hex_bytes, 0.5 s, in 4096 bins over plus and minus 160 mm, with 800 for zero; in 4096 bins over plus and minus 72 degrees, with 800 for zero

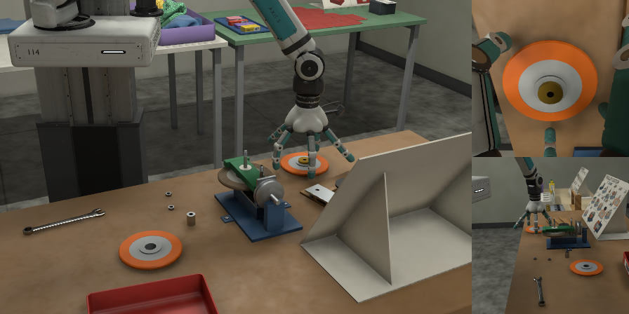R 178 641 1276, 1 100 0, -49 0 -87, 141, tips 0 -79 146, 111 -36 131, 46 64 147, -47 63 147, -113 -37 129. Camera 664, 0 45 89, 100 -1 0

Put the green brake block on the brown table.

80B7FF51F8008038A028A8008438047FD7FC7F67DB7C780382A7CC8037F37FC801
